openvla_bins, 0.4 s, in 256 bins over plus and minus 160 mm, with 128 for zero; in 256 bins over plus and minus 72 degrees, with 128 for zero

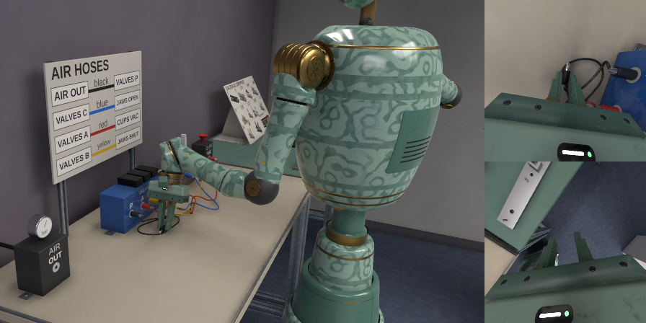R 433 -101 1843, -13 77 62, 86 -22 46, 34. L -223 182 1301, -14 99 5, -94 -15 30, 14. Base. Camera 625, 6 -94 -32

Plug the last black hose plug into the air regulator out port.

128 128 128 128 128 128 79 128 122 121 128 131 128 16 128 128 128
